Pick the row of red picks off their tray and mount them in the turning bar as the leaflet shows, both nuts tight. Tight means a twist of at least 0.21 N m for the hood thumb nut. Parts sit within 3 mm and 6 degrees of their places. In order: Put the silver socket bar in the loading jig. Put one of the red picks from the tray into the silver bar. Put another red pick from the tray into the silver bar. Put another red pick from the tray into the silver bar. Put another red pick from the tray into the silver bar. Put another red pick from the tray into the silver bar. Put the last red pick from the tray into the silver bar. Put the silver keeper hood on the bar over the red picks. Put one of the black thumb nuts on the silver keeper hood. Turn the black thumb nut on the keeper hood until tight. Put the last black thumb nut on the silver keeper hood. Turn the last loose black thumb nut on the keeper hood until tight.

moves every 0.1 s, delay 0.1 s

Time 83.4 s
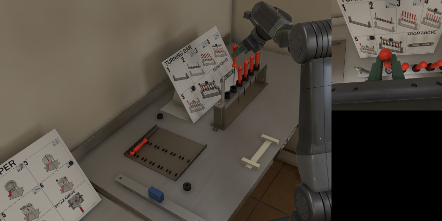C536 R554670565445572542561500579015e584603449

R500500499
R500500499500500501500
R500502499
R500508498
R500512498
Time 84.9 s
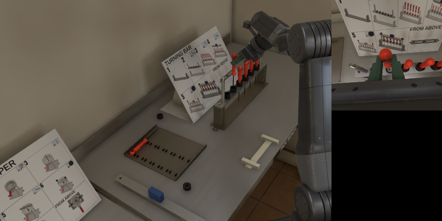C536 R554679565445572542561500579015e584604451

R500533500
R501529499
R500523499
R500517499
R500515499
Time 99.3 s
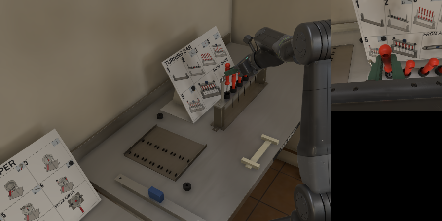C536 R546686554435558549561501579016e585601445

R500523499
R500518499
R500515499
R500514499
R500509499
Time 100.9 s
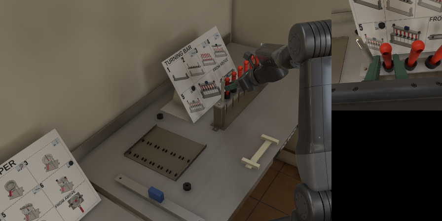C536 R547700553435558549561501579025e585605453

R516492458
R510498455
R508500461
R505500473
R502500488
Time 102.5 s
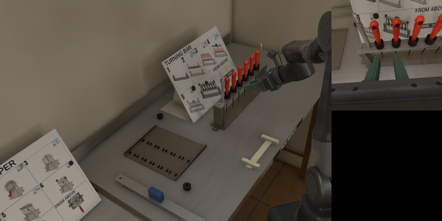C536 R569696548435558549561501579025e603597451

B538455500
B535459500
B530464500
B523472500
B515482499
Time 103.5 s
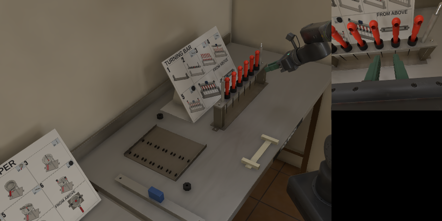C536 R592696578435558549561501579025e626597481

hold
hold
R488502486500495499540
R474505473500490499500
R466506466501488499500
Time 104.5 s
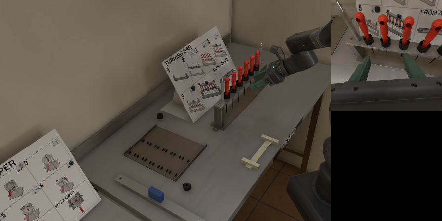C536 R570701555426560530536498593065e621596475

R463508460500486498500
R463508459500485498500
R464507459500485499500
R464507460500485499500
R464508460500485499500
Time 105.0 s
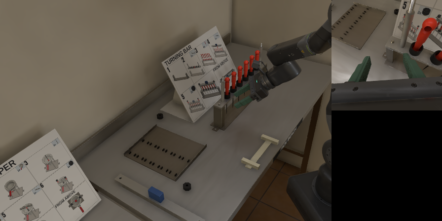C536 R550706533422562509509497600065e616595472

R464508460500485499500
R463508460500485498500
R463508461500485498500
R464507461500486499500
R464507461500486499500
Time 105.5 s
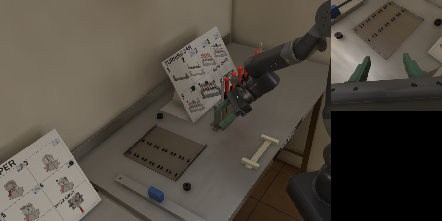C536 R529711510425565488481497598065e607597472

R465507461500485499500
R466508461500485499500
R466508462500486499500
R465508462500486499500
R466508462500485498500
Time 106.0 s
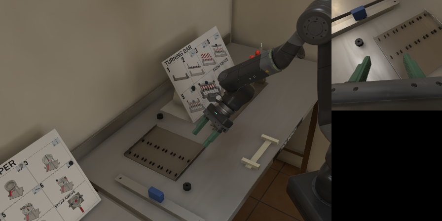C536 R510715489433567468455497589065e593600471

R466507462500485498500
R466507461500486499500
R466507461500486499500
R467507461500486499500
R468507463500486499500
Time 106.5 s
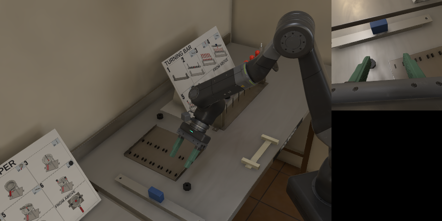C536 R490720467447570452432499573065e576607468

R474506470500489499500
R481504479500492500500
R491501489500496500500
hold
hold
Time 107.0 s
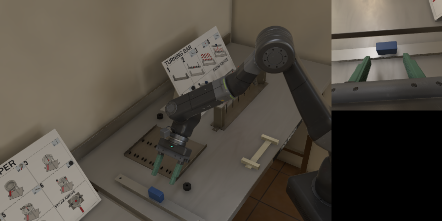C536 R478723452458571443420500559065e564614463

R501499500
hold
hold
hold
R501499501
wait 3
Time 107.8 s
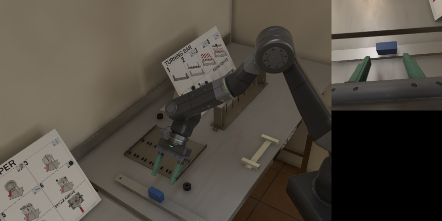C536 R478723452458571443420500560065e564613463

R496507494
R491515489
R490516488
R493512490
R495510490
R494511491
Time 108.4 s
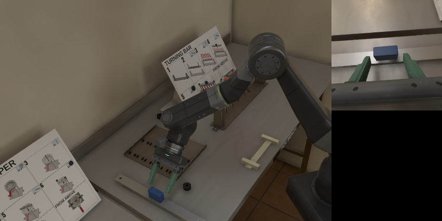C536 R474729448458571443420500559065e559617462

R494511492
R495510492
R497505495
hold
hold
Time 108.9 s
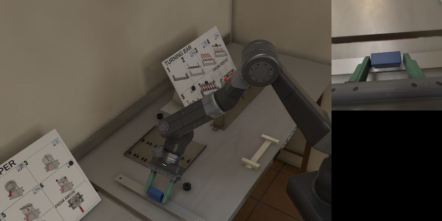C536 R471735443458571443420500559065e554621460

R501500500500500500476
hold
hold
hold
hold
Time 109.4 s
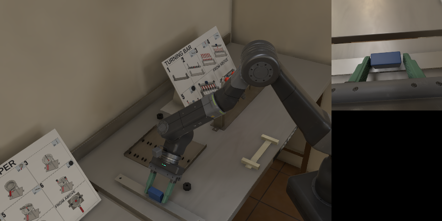C536 R471735443458571443420500559061e554621460

hold
R501497500
R502489501
R503480502500501501500
R508476509500504501500
R512476516500506500500
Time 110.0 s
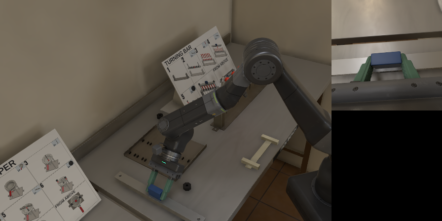C536 R471731444458571444420500560051e557619460

R512479517500506500500
R510484513500505500500
R506492507
R502497502
hold
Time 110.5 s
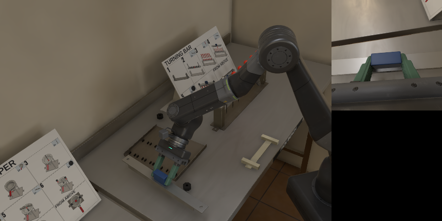C536 R476722451453571448426500567051e566612461

R501498500
R503496502499501501500
R509488512499504501500
R516478523500508500500
R522470531500511500500
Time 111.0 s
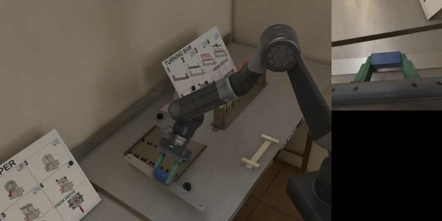C536 R477721453451570449428500569051e568611462

R524467534500512500500
R524467536500513500500
R524467536500513500500
R525467536500513500500
R526467536501513500500
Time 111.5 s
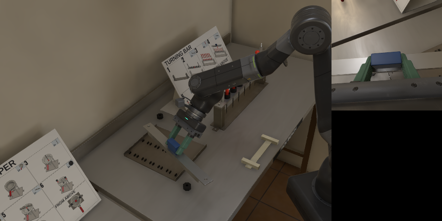C536 R489703472441571461446501584051e588600463

R526467536501514501500
R526468536500514501500
R526470538500513500500
R526473539500513500500
R527475540500514500500
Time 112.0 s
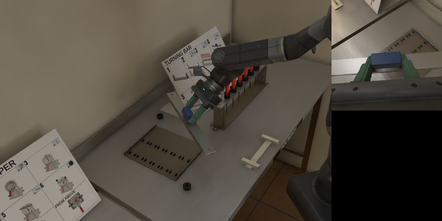C536 R503686492433570478469500595051e608595460

R529477540500514500500
R530479541501514500500
R530481543501514500500
R530483544500514500500
R531485545500515500500
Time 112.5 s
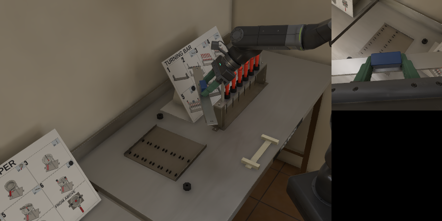C536 R519675515429571496495500600051e619593456

R532489545500515500500
R533492545501514500500
R533495545501514500500
R533498545500514500500
R532500545500514500500
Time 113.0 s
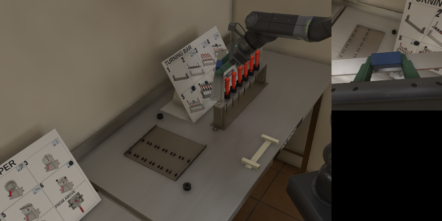C536 R536670540431571515522500598051e622593457

R532502545500514500500
R533504545501514500500
R534505545501513500500
R533506544500513500500
R532507543500513500500
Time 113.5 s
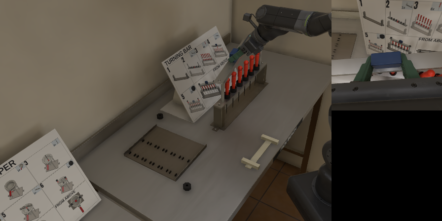C536 R553672565437570532546501589051e619594464

R527505536501511500500
R520503526501508500500
R510500514
R503500504500501500500
hold
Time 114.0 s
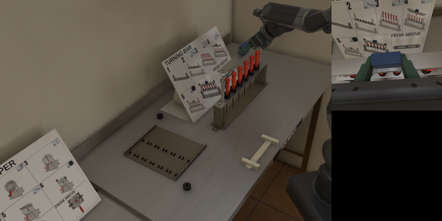C536 R565675582443570543560500580051e618595473

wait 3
R500498498
hold
hold
R501498498
hold
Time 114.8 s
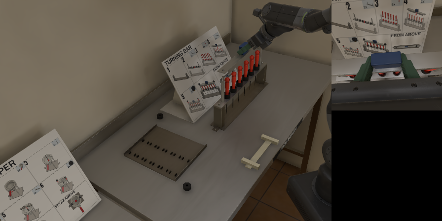C536 R565675582443571543561501580051e618595473

hold
R501503499500501500500
R501508499500501499500
R501510498
R501509499499500499500
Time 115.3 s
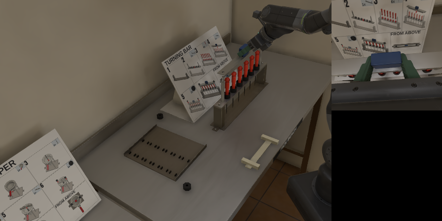C536 R565677582444571543561500579051e617596474

R501507499
R501507499
R501506498
R501506498
hold
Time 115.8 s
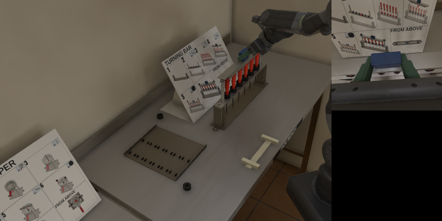C536 R565682582445572542561500579051e616596476

hold
R501498499
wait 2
R501502499
R501505499
R501507499
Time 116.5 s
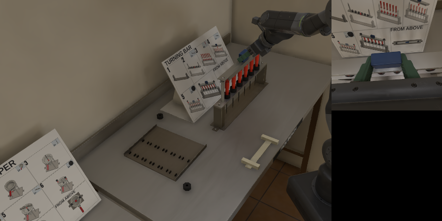C536 R565683582445572542561500579051e616596477

R501506499
R501504499
hold
hold
R500501498500500500515
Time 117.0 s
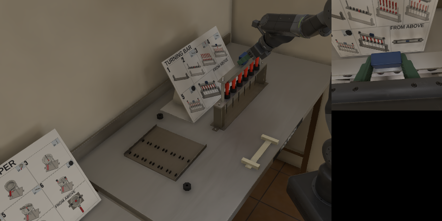C536 R566686582445572542561500579051e616597478

R500501498500500500513
hold
R500500499
hold
hold
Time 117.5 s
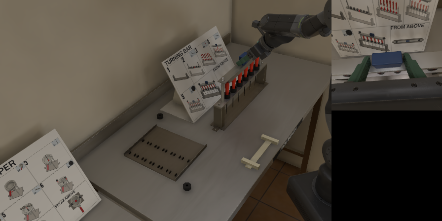C536 R565686582445572543561500579065e616597478

R505494495
R513483489
R512478480501497499500
R501482471502491497500
R488490467503486495500
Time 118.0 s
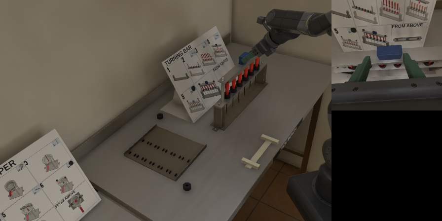C536 R569680575444572541558499581064e619595471

R481496466504484494500
R479499467504483494477
R479500467504483494500
R478500466504483495500
R478500466504483495500
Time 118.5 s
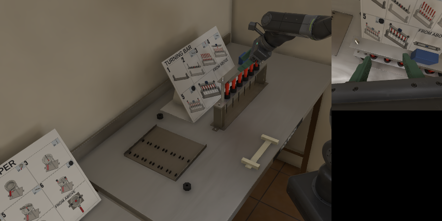C536 R559678557441576529530486595052e621593461

R479500467503483494500
R480500467503483494500
R480502467504483495500
R481503467504483495500
R481505467504484494500
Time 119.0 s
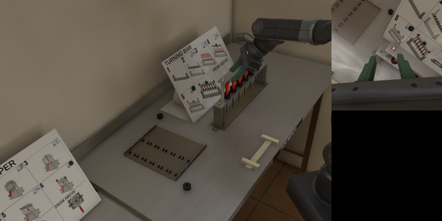C536 R547679538443580516496477597041e623593455

R480506468504484494500
R480508469503483495500
R481510470503483495500
R482511470504483494500
R483511470504483494500
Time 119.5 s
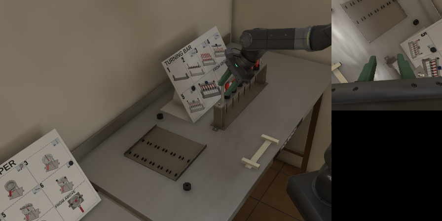C536 R537684521449586505463472589041e622593454

R483513471504483495500
R483514472503483495500
R483515472503484494500
R483516472504484494500
R484517473504483495500
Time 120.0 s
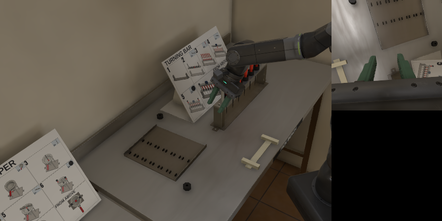C536 R527692505459591497434472570041e616593456

R485518473504483495500
R485518473504483495500
R485518473503483494500
R486519474503484494500
R485520474504484495500
